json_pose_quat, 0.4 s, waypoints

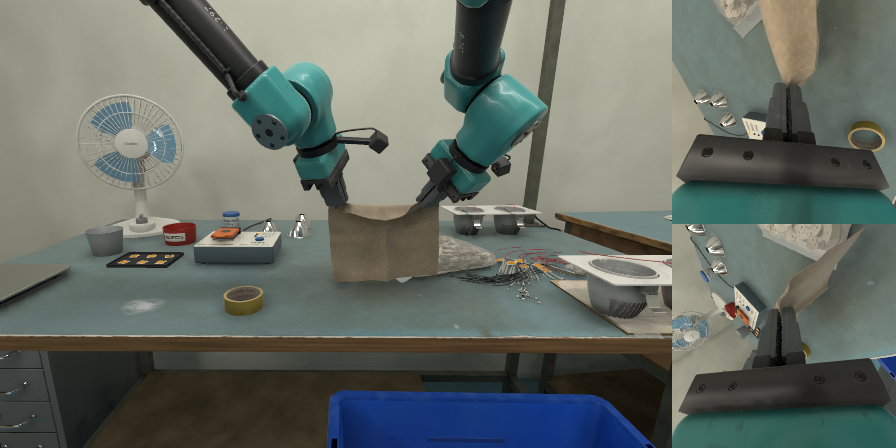R 843 -95 175, 26 63 -73, -24 -69 -68, 2. L 755 50 177, 50 -2 -87, -86 -15 -49, 2. Camera 223 -285 277, 82 52 -23, 53 -85 1
{"right": {"position": [0.843, -0.095, 0.175], "rotation": [0.357, -0.916, 0.163, -0.079], "gripper": 0.002}, "left": {"position": [0.755, 0.050, 0.177], "rotation": [0.161, -0.729, 0.633, -0.203], "gripper": 0.002}}

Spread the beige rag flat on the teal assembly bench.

{"right": {"position": [0.826, -0.106, 0.155], "rotation": [0.350, -0.921, 0.154, -0.073], "gripper": 0.000}, "left": {"position": [0.738, 0.039, 0.157], "rotation": [0.161, -0.729, 0.634, -0.201]}}
